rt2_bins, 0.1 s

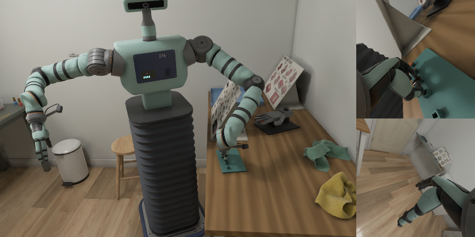R 285 -479 222, 0 0 -100, 100 0 0, 81, tips 13 -10 103, 18 89 104, 3 90 105. L 304 227 19, -6 1 -100, 97 -25 -6, 5, tips 15 -26 91, 15 -50 92, 6 -37 62. Base. Camera 1165 -184 676, -88 21 -42, 27 96 -8

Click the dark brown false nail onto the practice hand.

0 128 128 128 128 128 128 0 128 128 128 128 128 128 128 128 128 128 128 128 128 128 128 252 128 128 128 128 128 128 128 128 128 128 128 128
